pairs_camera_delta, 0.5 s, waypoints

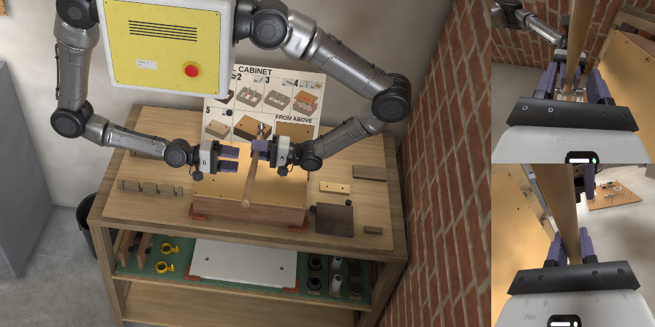R 29 -45 1627, -99 -12 8, 3 -70 -71, 23. L -33 -11 1587, 99 12 -4, -6 68 73, 50. Base. Camera 1416, 5 -69 -73

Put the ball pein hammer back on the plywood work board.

R: position x=+62 y=-19 z=+43 rotation rx=-3.5 ry=+17.7 rz=-4.1 grip=-23 | L: position x=-6 y=-1 z=+0 rotation rx=-0.5 ry=+0.0 rz=-0.1 | base forward=+0 left=+1 turn_left=+0.0
